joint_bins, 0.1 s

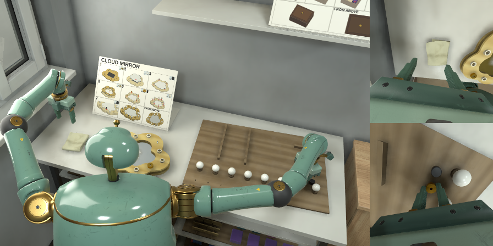R joints 75 98 -50 59 -127 117 -4, 357 -754 25, -1 0 -100, -96 -29 1, 25. L joints 147 28 -125 61 -91 111 -39, 674 269 141, 0 -1 -100, -46 -89 0, 70. Torso joints 103. Base. Camera -585 -162 1163, 76 -7 -65, -7 -100 2

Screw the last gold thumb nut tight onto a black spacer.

126 127 134 127 123 133 125 0 128 128 128 128 128 128 128 162 128 128 128 128
